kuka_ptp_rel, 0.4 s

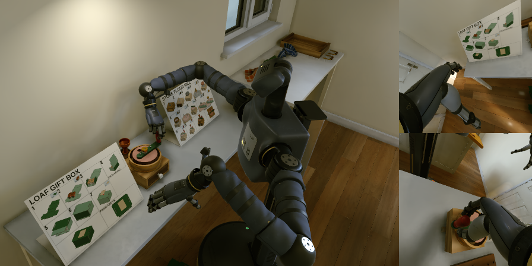R joints 98 64 -104 91 131 -80 -88, 469 -295 988, 1 0 -100, -33 94 0, 34, tips 15 22 125, 24 71 126, 6 71 125, -10 40 65, -21 39 58. L joints 100 76 -73 126 83 -81 41, 455 284 1138, 0 0 -100, -98 18 0, 96, tips 15 28 114, 21 -121 114, 4 -122 115, -13 -122 112, -29 -118 91. Torso joints 700. Base. Camera 545 941 1954, -18 -77 -61, -98 17 7

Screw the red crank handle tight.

R: PTP_REL {A1 -1.72, A2 -12.22, A3 1.25, A4 -8.33, A5 -5.18, A6 -22.06, A7 -32.28}
R: GRIP(9.3)
R: SET_thumb({thumb_x 0.1, thumb_y 0.2, thumb_z 0.1})
R: SET_index({index_x 0.1, index_y -1.3, index_z 0.2})
R: SET_middle({middle_x 0.0, middle_y -4.6, middle_z 0.0})
R: SET_ring({ring_x 0.0, ring_y 0.1, ring_z 1.1})
L: PTP_REL {A1 0.10, A2 -0.10, A3 0.05, A4 0.01, A5 0.05, A6 -0.15, A7 0.09}
